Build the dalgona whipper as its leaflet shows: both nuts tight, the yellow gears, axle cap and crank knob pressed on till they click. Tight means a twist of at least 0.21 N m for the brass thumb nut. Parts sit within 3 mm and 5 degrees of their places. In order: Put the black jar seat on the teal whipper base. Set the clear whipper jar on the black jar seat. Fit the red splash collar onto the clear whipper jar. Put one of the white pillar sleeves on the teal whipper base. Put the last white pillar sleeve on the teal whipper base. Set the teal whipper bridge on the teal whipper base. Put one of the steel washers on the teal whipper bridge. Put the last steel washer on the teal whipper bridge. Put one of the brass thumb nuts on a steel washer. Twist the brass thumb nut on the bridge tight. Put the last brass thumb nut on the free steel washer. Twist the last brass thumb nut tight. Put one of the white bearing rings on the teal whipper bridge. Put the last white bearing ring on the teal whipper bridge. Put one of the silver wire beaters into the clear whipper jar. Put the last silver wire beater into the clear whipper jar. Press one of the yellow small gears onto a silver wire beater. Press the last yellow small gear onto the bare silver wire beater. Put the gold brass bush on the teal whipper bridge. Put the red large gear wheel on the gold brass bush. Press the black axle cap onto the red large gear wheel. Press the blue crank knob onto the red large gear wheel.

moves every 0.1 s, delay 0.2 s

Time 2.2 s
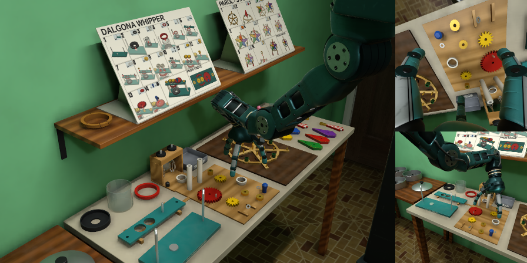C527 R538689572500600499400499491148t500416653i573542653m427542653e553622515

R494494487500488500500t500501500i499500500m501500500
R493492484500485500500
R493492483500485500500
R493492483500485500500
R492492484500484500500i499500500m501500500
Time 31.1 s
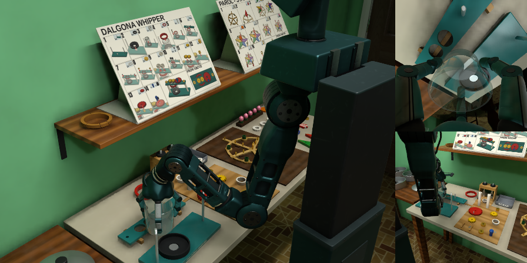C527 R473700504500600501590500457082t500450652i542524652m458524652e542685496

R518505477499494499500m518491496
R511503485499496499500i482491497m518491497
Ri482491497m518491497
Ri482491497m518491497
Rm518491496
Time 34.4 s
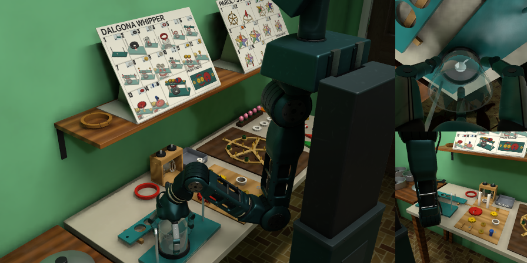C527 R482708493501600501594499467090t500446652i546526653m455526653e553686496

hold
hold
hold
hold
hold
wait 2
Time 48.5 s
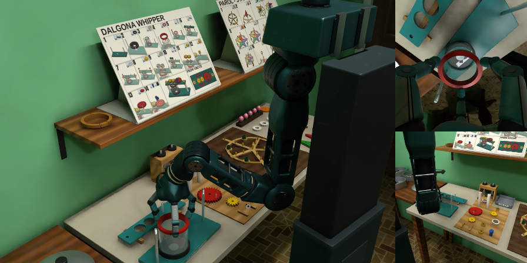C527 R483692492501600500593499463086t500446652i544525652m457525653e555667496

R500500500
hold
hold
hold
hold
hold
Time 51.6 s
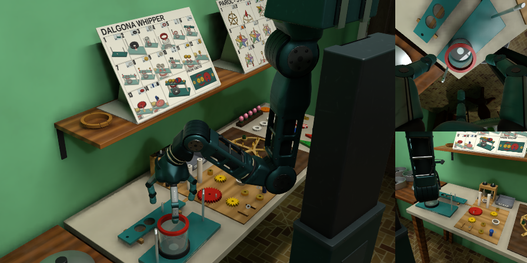C527 R483674492501600500593499463108t500438652i554531653m446531653e554651496

R500481500e501480500
R500484500e503480501
R500490500e504483501
hold
hold
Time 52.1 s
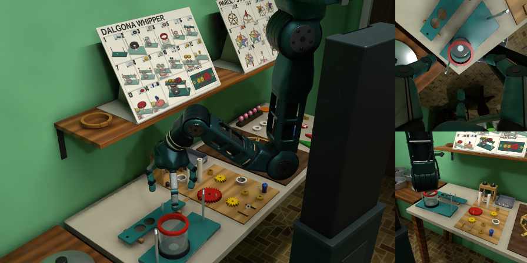C527 R482665492501600500593499463108t500438652i554531653m446531653e555640496

hold
hold
hold
R505502516501507500500t500504500i497498500m503498500
R509505532501513500500t500507500i496498500m504498500
R510507539500516501500t500504500i499499500m501499500
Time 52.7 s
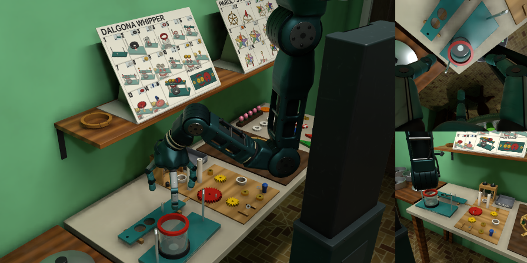C527 R483665493501600500592499462108t500438652i554531653m446531653e556640496

R509508540500516501500t500506500i496498500m504498500
R509508539501516500500t500507500i496498500m504498500
R510508537501516499500t500508500i494497500m506497500
R510507537501516500500t500503500i491495500m509495500
R510507537501516500500t500504500i494497500m506497500
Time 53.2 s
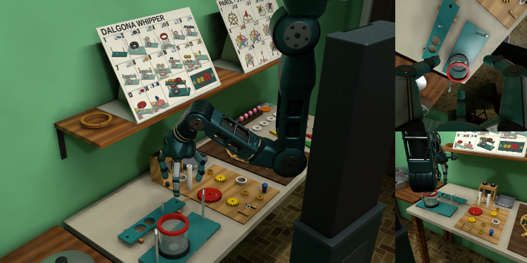C527 R488669514501600500577499436092t500448652i548528653m452528653e561640496

R509509535501514500500t500504500i496498500m504498500
R507512534501512500500t500507500i494497500m506497500
R507514534501511500500i496497500m504497500
R507513534501511500500t500506500i494497500m506497500
R506513533501511500500t500505500i495497500m505497500
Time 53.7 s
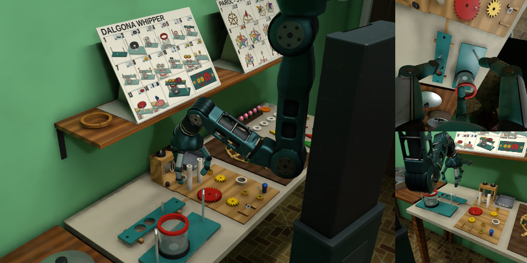C527 R493674533501600500558499418074t500456652i540523653m461523653e559640495

R505514534501511500500t500507500i494496500m506496500
R506515534501511500500
R506514534501510500500t500505500i495497500m505497500
R502511530501508500500t500504500i495497500m505497500
R497509527501505500500t500501500i498499500m502499500
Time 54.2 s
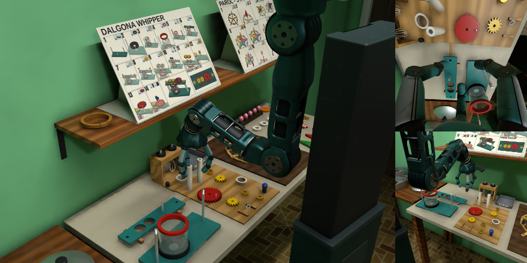C527 R496682552501600500540499408056t500465652i532519653m468518653e554640498

R494509525501504500500t500505499i494496498m506496498
R494509525500504500500t500501500i498499500m502499500
R494508525500504500500t500503499i496498499m504498499
R496509524501504500500t500499501i501501501m499501501
R497513517501503500500
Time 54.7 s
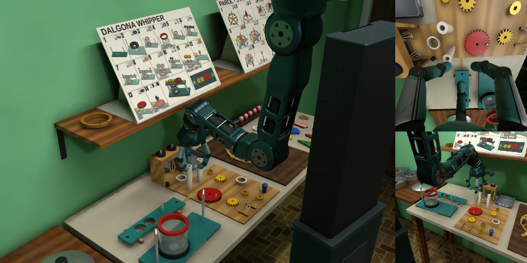C527 R494688566501600499530499405044t500469652i526515652m474515652e546639505

R497515510501502500500
R497510504
R499503501
R500500500500500500500
hold
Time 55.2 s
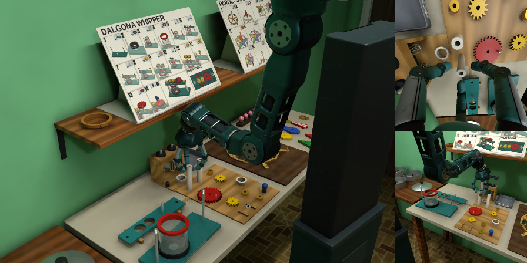C527 R492694573501600500526500404046t500469653i527516653m473516653e543638509

Rt500503500i497498500m502499500
R500504499t500505498i495497498m505497498
R500509498t500503500i498499500m502499500
R501511499t500502500i499499500m501499500
R501510500t500504499i495497499m504497499
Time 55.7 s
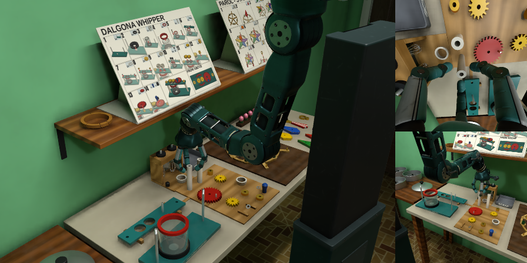C527 R492695573501600500526500404038t500472652i524514652m476514652e543638508

Rt500501500i499500500m501500500
Rt500504499i496498499m504497499
R499500500t500500501i500500501m500500501
Rt500502499i497498499m502499499
R500500500t500501501i499500501m501500501
Rt500504501i497498501m503498501
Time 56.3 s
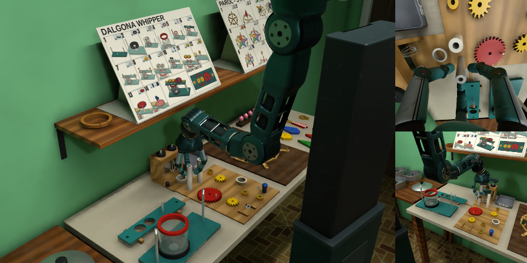C527 R492698573501600500526500404032t500476652i521512652m479512652e543638508

Rt500503501i497498501
Rt500505500i496497500m504497500
Rt500506500i495497500m505497500
Rt500506500i495497500m505497500
Rt500506500i495497500m505497500
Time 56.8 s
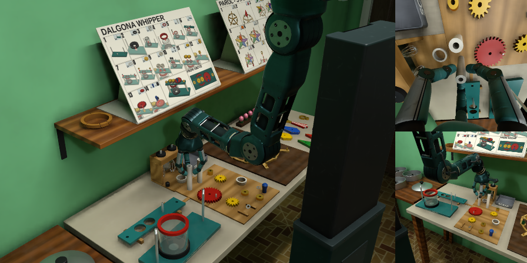C527 R492698573501600500526500404020t500482653i516509653m483510653e543638508

Rt500502499i498499499m502499499
Rt500505497i493496496m507496496
Rt500509495i488493493m512493493
Rt500512494i485491491m514492492
hold
Rt500510495
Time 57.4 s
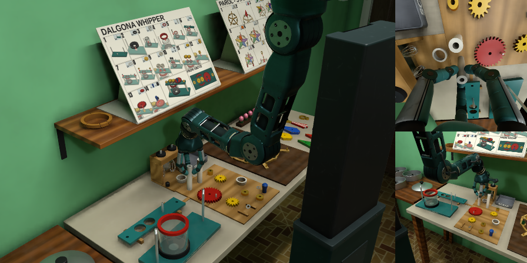C527 R492698573501600500526500404014t500486652i514508653m487508652e543638508

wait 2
R500496499
R501492497
R501491496
R501491494
R500487486499498500500
R501482478499496500500
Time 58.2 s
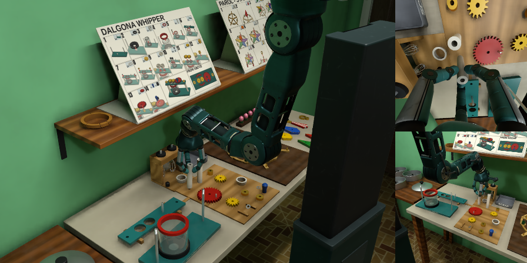C527 R493695571501600500526500404014t500486652i514508653m487508652e544638507

R502480474499495500500
R502480475500494500500
R501480475500494500500
R499479474499494500500
R496480473499494500500
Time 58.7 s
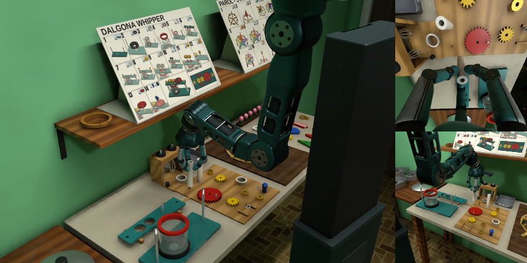C527 R493685559500600500535500406014t500486652i514508653m487508652e550639501

R493481471499493500500
R491481469500493500500
R491481468500493499500
R491480468499492499500
R490479468499492500500
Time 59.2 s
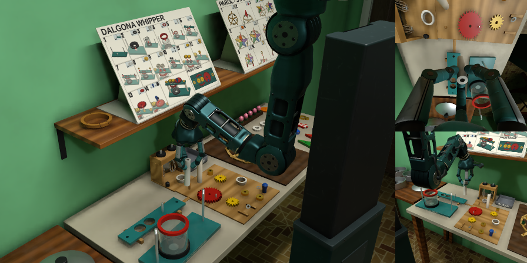C527 R490674544500600501546500411014t500486652i514508653m487508652e553640498

R489480469499493500500
R489482469499493500500
R488487467499493500500
R488492465499494500500
R488496465499495500500m514494493
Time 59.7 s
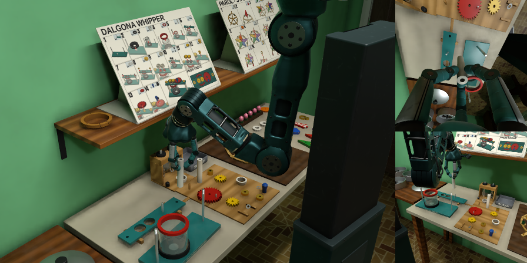C527 R485664526501600500558500418014t500486652i514508653m487508652e550640498

R488497465499495500500m514494493
R488497464500495500500m514494493
R487497464500495500500m514494493
R487497464499495500500m514494493
R488496465499495500500m514494493
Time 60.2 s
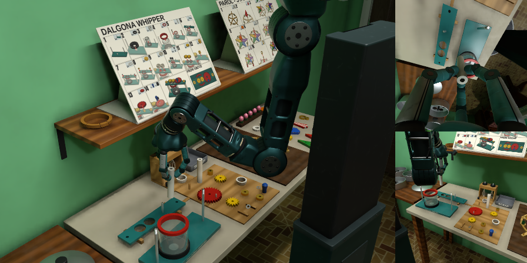C527 R479662507501600501566500425014t500486652i514508653m487508652e545639496

R491497468499496500500m514494493
R493499471499496500500m514494493
R494500473499497500500m514494493
R494500473500497500500m514494493
R494501472500497500500i485491491m514494493
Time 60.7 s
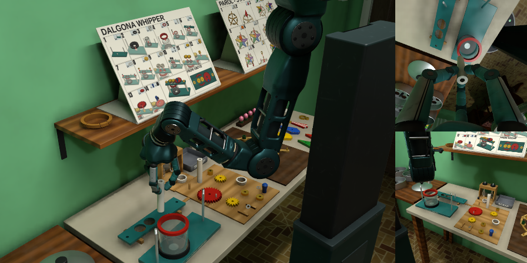C527 R474661489501600500572499430014t500486652i514508653m487508652e539638491

R494501473499497500500m514494493
R497501483m514494493
Rm514494493
R500500500m514495493
Rm514495493
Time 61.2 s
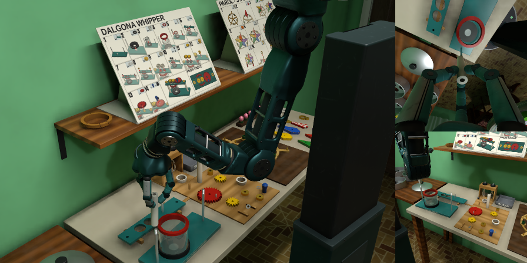C527 R471661477501600500575499433014t500486652i514508652m487508652e536637488

Rm514495493
R500501500500500499500m514495493
R500502501499500498500m514495493
R499503502499500497500m514495493
R499504502499500497500t501509496m514495493
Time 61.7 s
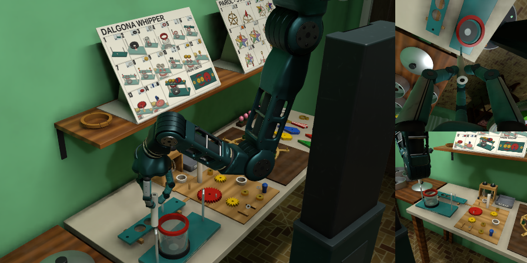C527 R471661477502600499575498433014t500486652i514508652m487508652e536637488

R499504502m514495493
R500503501m514495493
R501503500m514495493
R501503499m514495493
R500504500m514495493
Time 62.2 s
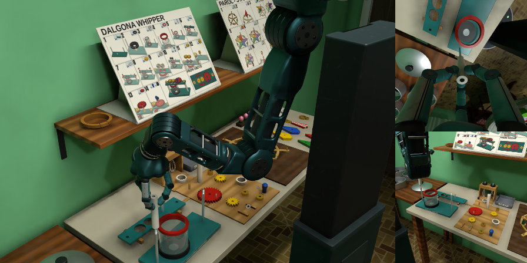C527 R471663478505600498574495433014t500486652i514508652m487508652e535637488

R500504500t501509496m514495493
R500503500t501509496m514495493
R500504500t501509496m514495493
R500500500t501509496m514495493
Rt501509496m514495493
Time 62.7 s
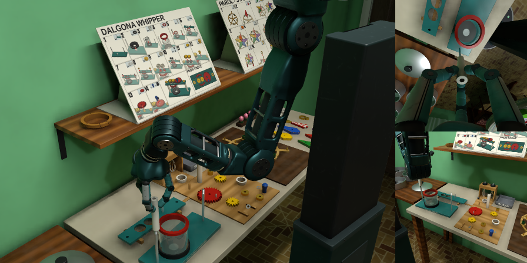C527 R471665478505600498574495433014t500486652i513508652m487508652e536637489

Rt501509496i485491491m514495493
Rm514495493
Ri485491491m514495493
Ri485491491m514495493
R500499500i485491491m514495493
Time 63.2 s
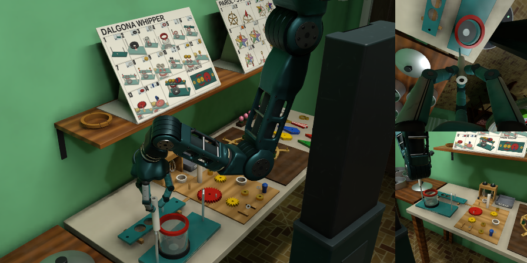C527 R471665478505600498574495433014t500486652i514508652m487508652e536637488

R500498500i485491491m513496493
R500498499501500501500i485491491m513496493
R501498498502500503500i485491491m513496493
R501498499501500504500i485491491m514495493
Rt501509496i485491491m513495494
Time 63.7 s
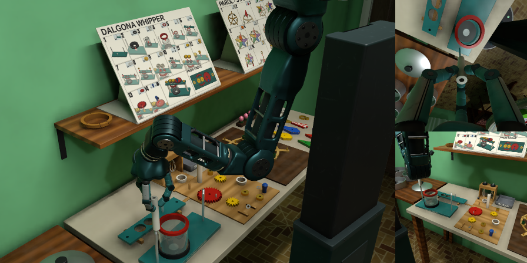C527 R471664477504600499574497433014t500486652i513508652m487508652e537637488

Rt501510496i485491491m513496494
R500500500t501510496i485491491m513496494
Rt501509495i485491491m514495493
Rt501509495i485491491m514495494
R501501500t501509495i485491491m514496494
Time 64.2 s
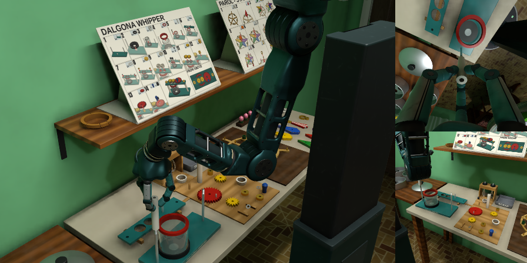C527 R471664477501600500575499433014t500486653i513508652m487508652e537637489

R501502501t501509496i485491491m514496494
R501503501t501509496i485491491m514496493
R500504500t501509496i485491491m514496493
R500504500i485491491m514496493
R500504500t501510495i485491491m513496493
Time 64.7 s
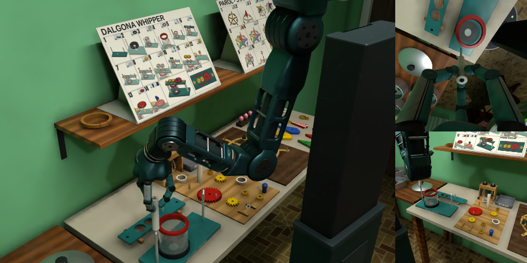C527 R471665477501600500574499433014t500486652i513508652m487508652e538638489

R500504500t501510495i485490491m513496493
R500505500t501510496i485490491m513496494
R500505500t501509496i485490491m513496494
R500505500t501509496i485490491m513496494
R500505499t501509495i485490491m513496494
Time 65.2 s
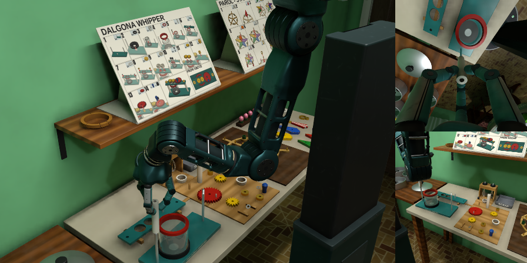C527 R471667477501600500574499433014t500486652i513508652m487508652e539638489

R500505499t501510495i485490491m513496494
R501505500t501509495i485490491m513496494
R501504500t501509496i485490491m513496494
Rt501509496i485490491m513496494
Rt501509496i485490491m513496494
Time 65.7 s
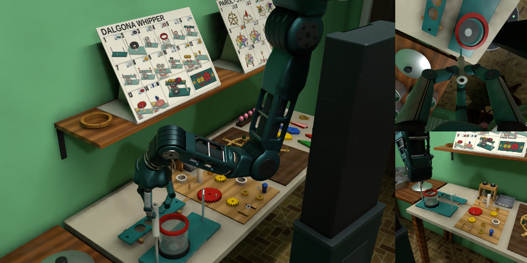C527 R472670477501600500574499433014t500486652i513508652m487508652e540638490

Rt501510496i485490491m513496494
Rt501510496i485490491m513496494
R500501500t501509495i485490491m513496494
R500504500501501500500t501509495i485490491m513496494
R499505500501502500500t501509495i485490491m513496494
R499505500500503500500t501509496i485490491m513496494
R499505500500503500500t501509496i485490491m513496494
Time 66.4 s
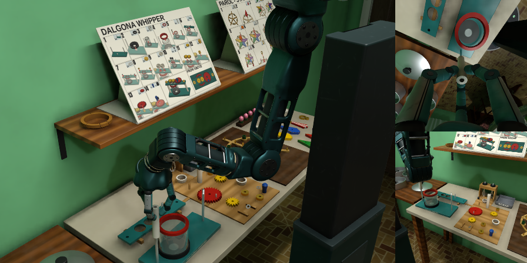C527 R471672477501600500574500432014t500486652i513508652m487508652e540638490

R499506501500503500500t501509496i485490491m513496494
R499506501500502500500t501510496i485490491m513496494
R500505501500502500500t501510496i485490491m513496494
R501505500500503500500t501510495i485490491m513496494
R500505500500503500500t501509495i485490491m513496494
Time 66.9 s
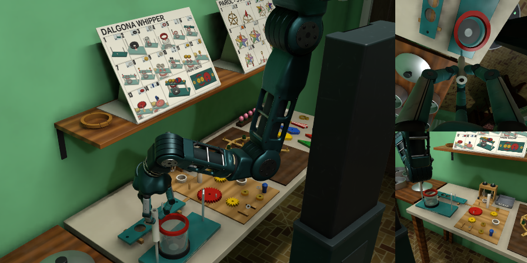C527 R471675477501600500570500429014t500486652i513508652m487508652e540638490

R500506501500503500500t501509495i485490491m513496494
R500505501500503500500t501509495i485490491m513496494
R500506500500503500500t501509496i485490491m513496494
R500506500500503500500t501509496i485490491m513496494
R500506500500503500500t501509496i485490491m513496494
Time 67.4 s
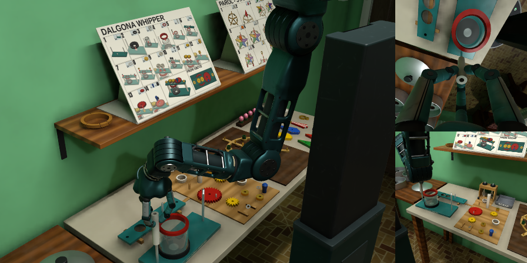C527 R471678477501600500566499425014t500486652i513508652m487508652e540638490

R500505500t501510495i485490491m513496494
R500505500500502500500t501510495i485490491m513496494
R501506500500503500500t501510495i485490491m513496494
R501506500500503500500t501509496i485490491m513496494
R500506500500503500500t501509496i485490491m513496494
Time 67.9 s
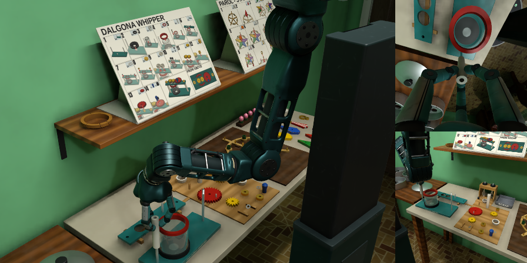C527 R471681477501600500562499422014t500486652i513508652m487508652e540638490

R500505500500503500500t501509496i485490491m513496495
R500505500500503500500t501510496i485490491m513496495
R500505500500503500500t501510496i485490491m513496494
R500506500500503500500t501510496i485490491m513496494
R500506500500502500500t501509495i485490491m513496494
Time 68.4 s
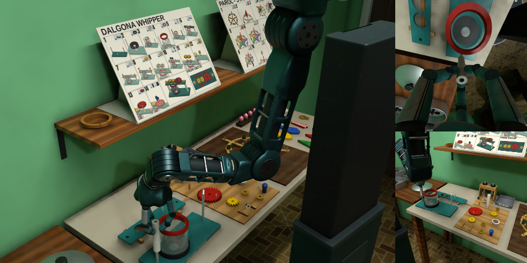C527 R471684477501600500558499418014t500486652i513508652m487508652e540638489

R500506500500502500500t501510495i485490491m513496494
R500505500500503500500t501510495i485490491m513496494
R500505500500503500500t501509496i485490491m513496494
R500506500500503500500t501509495i485490491m513496494
R500506500500503500500t501509495i485490491m513496494
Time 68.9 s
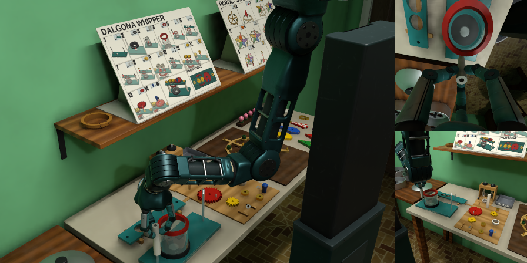C527 R471687477501600500553499415014t500486652i513508652m487508652e540638489

R500505500500503500500t501509495i485490491m513496494
R500505500500503500500t501509496i485490491m513497494
R500506500500503500500t501509496i485490491m513497494
R500506501500502500500t501509496i485490491m513497494
R500505501t501510496i485490491m513497494
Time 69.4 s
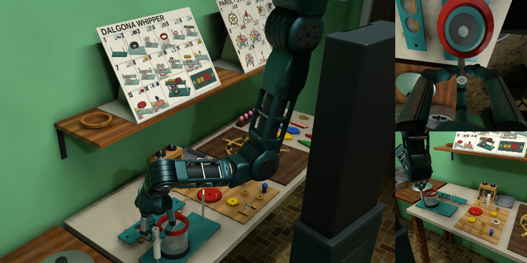C527 R471691477501600500549499413014t500486652i513508652m487508652e539638489

R500505500500501500500t501510496i485490491m513497494
R500506500t501509496i485490491m513497494
R500506500t501509495i485490491m513497494
R501506500t501510495i485490491m513497494
R501506500t501509495i485490491m513497494
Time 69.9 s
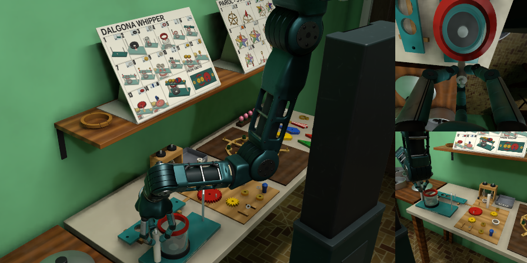C527 R471694477501600500547499412014t500486652i513508652m487508652e539638489

R500506501t501509496i485490491m513497494
R500505501t501509496i485490491m513497494
R500503500t501509496i485490491m513497494
R500503500t501509496i485490491m513497494
R500500500t501509495i485490491m513497494
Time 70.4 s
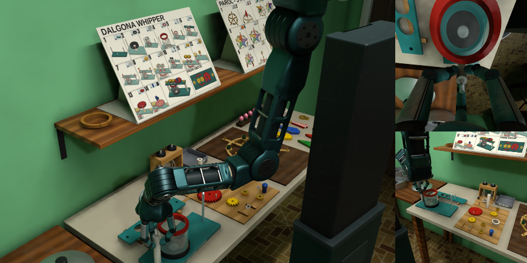C527 R471696477501600500547499412014t500486652i513508652m487508652e539638489

Rt501509495i485490491m513497494
Rt501509495i485490491m513497494
Rt501509496i485490491m513497494
Rt501509496i485490491m513497494
R500500501t501509496i485490491m513497494
Rt501506498i491494495m508498497
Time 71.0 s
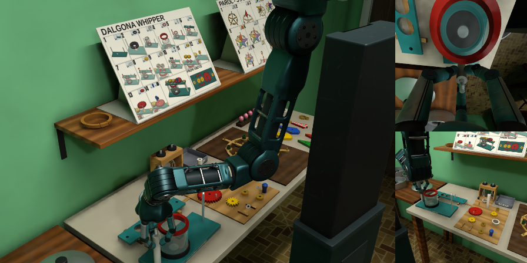C527 R471696477501600500547499412014t500486652i513508652m487508652e539638489

Rt500501499i498499499m501500499
Rt500499500i501500500m499500500
Rt500498500i501501500m499501500
Rt500498500i501501500m499501500
Rt500497500i502501500m498501500
Rt500493500i506503500m494504500
Rt500490500i508505500m491505500
hold
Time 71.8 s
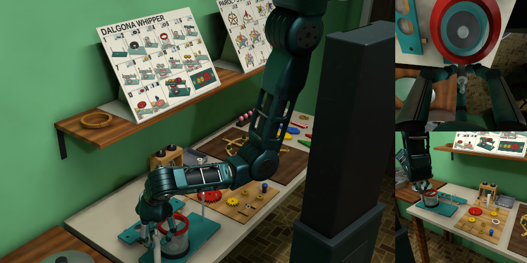C527 R471696477501600500547499412021t500482652i517510653m484509653e539638489

Rt500495500
hold
hold
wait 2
R501489500
R501479500
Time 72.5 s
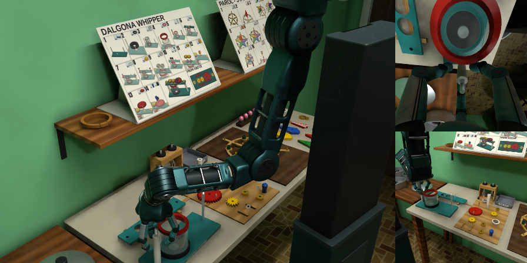C527 R471696477501600500547499412040t500472652i524514653m475514653e539638489

R501476500
R501476500
R499475500
R499475502
R502481513
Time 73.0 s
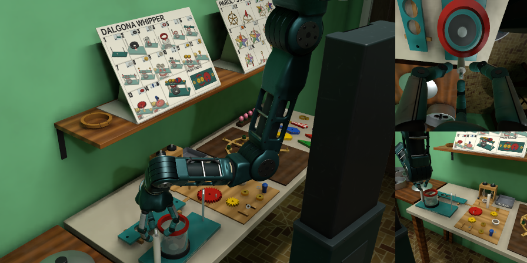C527 R472685477501600500547499412040t500472652i524514653m475514653e539638489

R507488525
R509492530
R509492530
R509492529
R510494529t500499500i501501500
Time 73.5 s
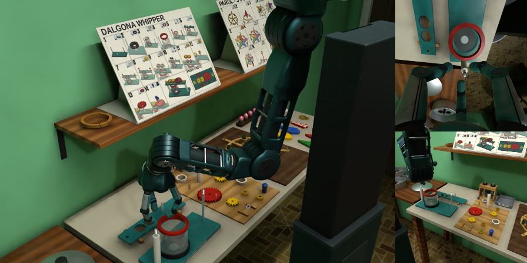C527 R474677488501600499547499412040t500472652i524514653m475514653e542639492

R511498530501501500500
R514501533501503500500t500499500m499500500
R515503535500504500500
R515504535500504500500t500499500i501501500m499501500
R515503535501503500500
